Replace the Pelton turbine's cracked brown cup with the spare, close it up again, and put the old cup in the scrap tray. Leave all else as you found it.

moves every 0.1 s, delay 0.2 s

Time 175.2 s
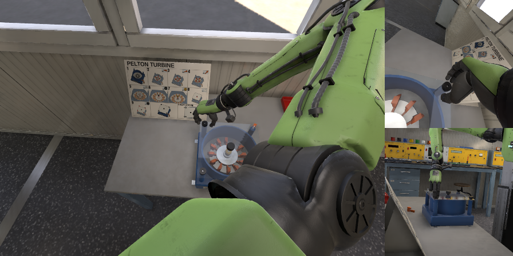C557 R513644349502600497412503547039t516520624i523573625m506574626r490540566e578536331 E463557

R499500500499519498500
R499500500499518497500
R499500500500518497500
R499500500501517498500
R499499499502516499500
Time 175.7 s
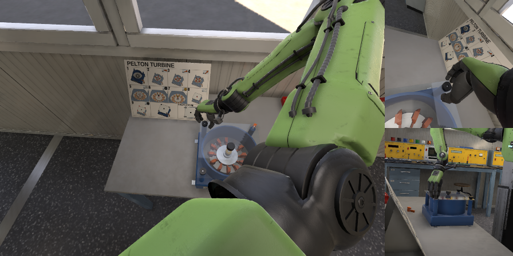C557 R513644349504600493433508574039t516520624i523573625m506574626r490540566e569532336 E463557

R500499499503515500500
R500500499503515500500
R500500499503514501500
R499500499503512502500
R500500499503511502500
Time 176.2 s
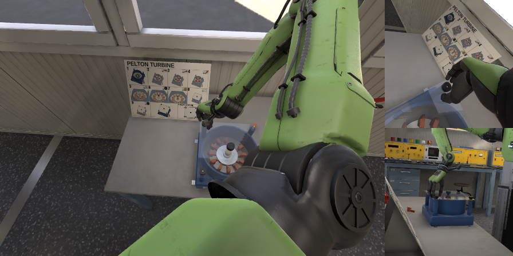C557 R513644349503600496458505590039t516520624i523573625m506574626r490540566e557530340 E463557

R501500499502509502500
R501501499501505501500
hold
hold
R500500500500500500500t499504500i500497500m500495500
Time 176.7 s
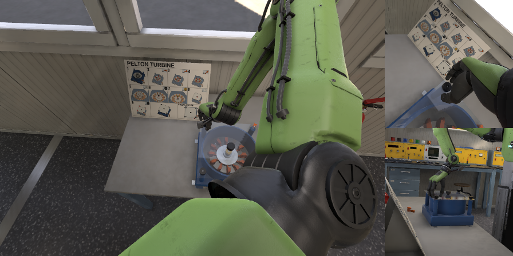C557 R513644349499600500472500596039t516520624i523573625m506574626r490540566e552531342 E463557

Rt499505500i500496501
Rt500505500m500494500
Rt500505500i500495500m500494500
Rt500505500i500493500m500494500
Rt500505500i500493500m500494500
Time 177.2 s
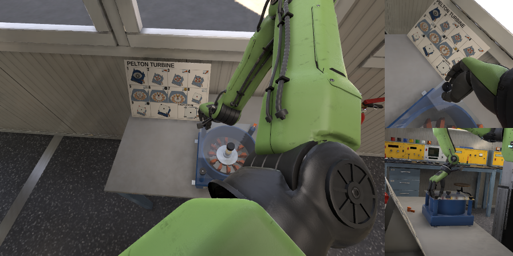C557 R513644349499600500472500596029t515525625i523570626m506568626r490540566e552531342 E463557

Rt500505500i500494500m500497500
Rt500501499i500498499m500498499
Rt501509497i499495498m500495497r500500499
Rt502517495i499491497m499491496r500500497
Rt502522493i498489496m499489495
R499499500499497499500r500500497
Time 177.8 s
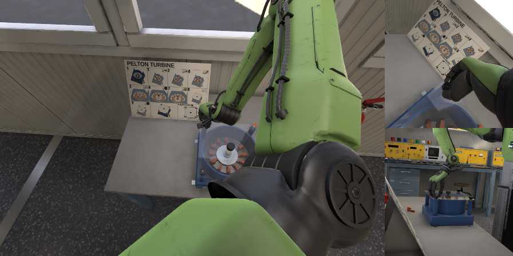C557 R513644349499600500472500596019t515529624i524563625m506563625r490540565e552531342 E463557

R499499500498493498500i498489497r500500497
R499499500498489497500i499489497
R499499500497488498500m500490496r500500497
R499500500497487498500
R500500499497486499500t501515496i499492498m500494498r500501497
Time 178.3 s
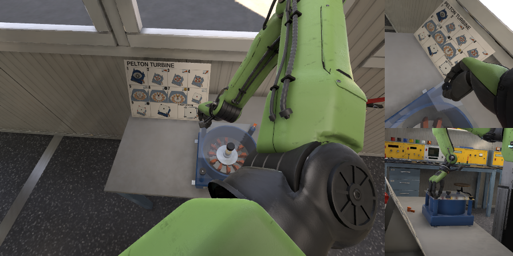C557 R513644349503600497459504591018t515529624i524563626m506562625r490540560e557530340 E463557

R500500499497485500500
R500500499497484501500t501516495i498491497m500493497r500501498
R500500499498483502500t501518494i498490497m500492497r500501498
R500500499499482502500t501516495i498491497m500493497r500501499
R500500499500482502500t501518494i499490497m499492497r500501499
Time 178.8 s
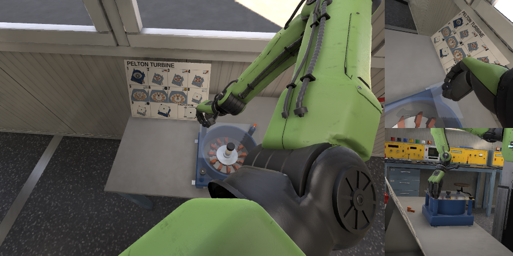C557 R513644349504600493435508576018t515529624i524563626m507562625r490542556e570532335 E463557

R500499499501481503500t501520493i499489496m499491496
R500499499502481502500t501521493i498488496
R500500498503481501500t501515496i498492498m500494498
R500499498503481500500i498490497m500493498
R499499498502480500500t501517494i499489496m500492497
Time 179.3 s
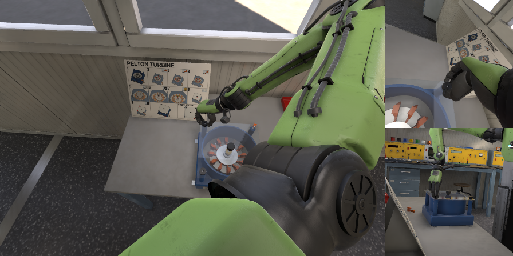C557 R513644348502600497413504549018t515530624i523564626m506562625r490543556e578536330 E463557

R500499499502481499500t501519494i499488496m500490496
R500499499502481499500t501520493i498487496
R499498499502481498500
R499498499502482498500
R499498499501483498500
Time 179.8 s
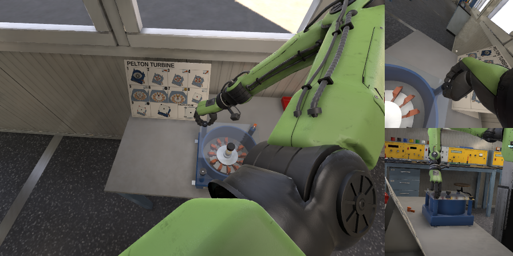C557 R514644348503600501402503520018t515530624i524564626m506563626r490543556e577535331 E463557

R500497499501483498500
R499497499502484497500
R499497498502486497500
R499498498501487497500
R499498499501487497500
